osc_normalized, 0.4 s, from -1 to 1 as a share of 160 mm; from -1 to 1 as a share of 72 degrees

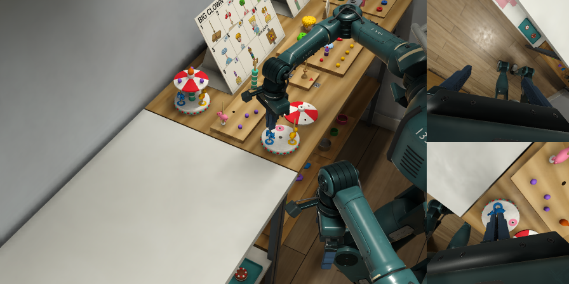R 432 -288 95, 0 0 -100, 52 -85 0, 4. L 340 241 243, 0 0 -100, 0 -100 0, 110. Base. Camera 541 959 1261, 4 -71 -71, -100 -5 -1

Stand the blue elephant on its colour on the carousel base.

[0.006, 0.001, -0.004, 0.002, 0.003, 0.000, 0.70, 0.000, 0.000, 0.000, 0.000, 0.000, 0.000, -1.00, 0.000, 0.000, 0.000]
